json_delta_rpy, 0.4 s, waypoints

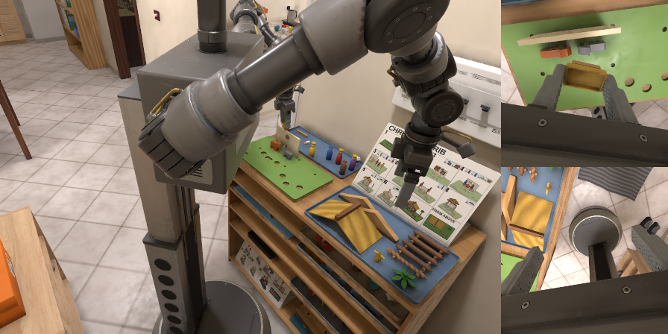R 517 -59 410, 0 0 -100, -11 -99 0, 110. L 178 559 197, 11 5 -99, 52 -85 2, 47. Base. Camera 295 -685 862, -17 79 -59, 97 24 4

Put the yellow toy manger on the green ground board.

{"right": {"position": {"x": 0.2, "y": 0.0, "z": -0.2}}, "left": {"position": {"x": -54.8, "y": -44.2, "z": -62.8}, "rotation": {"roll": -2.0, "pitch": -2.7, "yaw": 19.2}, "grip": 0.34}}
